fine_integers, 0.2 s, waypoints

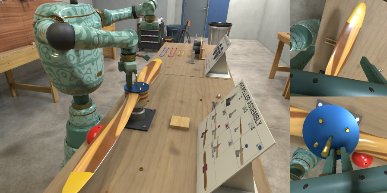R 401 -210 1054, 0 0 -100, 53 -85 0, 12. L 390 259 1169, 0 0 -100, 99 13 0, 110. Base. Camera 686 -1049 1433, -22 87 -44, 97 24 0
40148,-21043,105444,-30180,-8646,10,1201,38969,25945,116880,-20765,-23555,17,11000,0,0,0

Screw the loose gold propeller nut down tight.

40192,-21037,105403,-31386,-678,8,701,38968,25911,116873,-20763,-23553,10,11000,18,3,-1
